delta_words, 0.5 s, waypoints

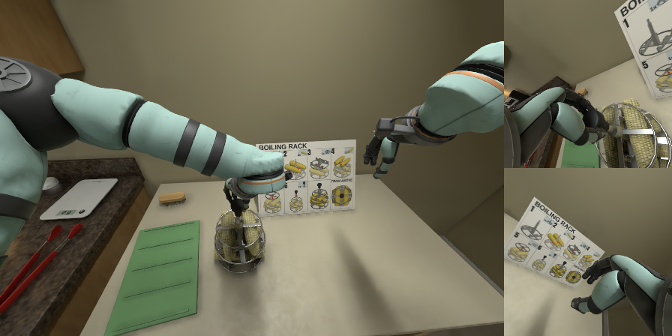R 270 217 299, 0 100 0, 26 0 97, 36, tips 13 15 105, 20 63 105, 5 64 105. L -37 354 311, 0 100 0, 66 0 -75, 31, tips 15 -17 104, 20 -60 105, 6 -61 105. Base. Camera 1445, 0 60 80, 100 0 0

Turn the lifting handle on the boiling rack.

R right 0 tipaway 0 open 1t500500500m500500500 L right 1 cw 66 close 15t498480495i499509498m500510497 B500500500
